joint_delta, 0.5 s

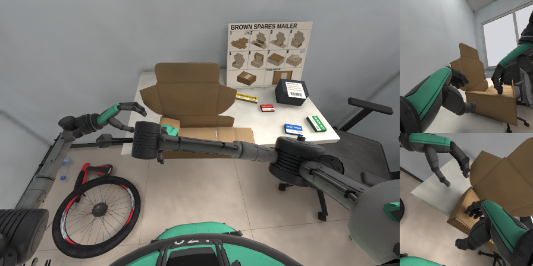R joints 53 9 -77 108 15 -103 83, 391 90 86, -4 1 -100, 100 -6 -4, 70, tips 15 4 124, 21 89 125, 4 89 125, -12 89 121, -27 88 110. L joints 28 28 -9 62 122 -82 -68, 507 179 104, -10 -86 -50, -51 47 -72, 50, tips 15 -14 124, 21 -79 126, 4 -79 126, -12 -79 122, -27 -79 109. Torso joints 270. Base. Head -5 48. Camera 119 -7 535, 59 -6 -80, -9 -100 1

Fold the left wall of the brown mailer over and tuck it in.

R499501502496505504497501t500500500i501501501m500500500r500500500l499503498 L572467454465423374232494t500497500i500502500m500503499r500501500l500500500 B500500500
